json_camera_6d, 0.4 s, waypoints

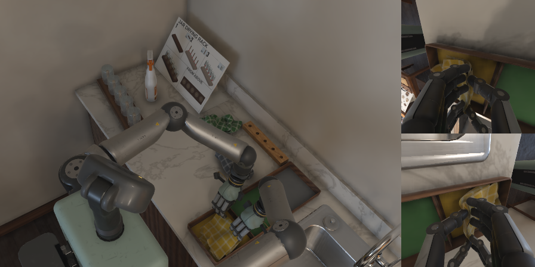R 146 372 1471, -43 67 61, -73 14 -67, 2, tips 0 -9 143, 23 6 145, 0 11 147, -23 8 146. L 84 302 1522, -30 82 49, 72 -15 68, 1, tips 0 8 143, 23 -6 145, 0 -11 147, -23 -4 145. Base. Camera 2320, 8 -64 -76
{"right": {"position": [0.146, 0.372, 1.471], "rotation": [0.535, 0.732, -0.421, -0.727, 0.145, -0.672], "gripper": 0.002, "thumb": [0.000, -0.009, 0.143], "index": [0.023, 0.006, 0.145], "middle": [0.000, 0.011, 0.147], "ring": [-0.023, 0.008, 0.146]}, "left": {"position": [0.084, 0.302, 1.522], "rotation": [-0.626, -0.557, 0.546, 0.720, -0.145, 0.678], "gripper": 0.001, "thumb": [0.000, 0.008, 0.143], "index": [0.023, -0.006, 0.145], "middle": [0.000, -0.011, 0.147], "ring": [-0.023, -0.004, 0.145]}, "base": [0.000, 0.000, 0.000]}

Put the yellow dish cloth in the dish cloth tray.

{"right": {"position": [0.151, 0.370, 1.477], "rotation": [0.534, 0.733, -0.421, -0.725, 0.140, -0.675], "gripper": 0.000, "thumb": [0.000, -0.004, 0.142], "index": [0.023, 0.005, 0.145], "middle": [0.000, 0.006, 0.145], "ring": [-0.023, 0.007, 0.145]}, "left": {"position": [0.090, 0.301, 1.528], "rotation": [-0.627, -0.558, 0.544, 0.718, -0.143, 0.682], "gripper": 0.000, "thumb": [0.000, 0.004, 0.142], "index": [0.023, -0.006, 0.146], "middle": [0.000, -0.006, 0.145], "ring": [-0.023, -0.004, 0.145]}, "base": [0.000, 0.000, 0.000]}
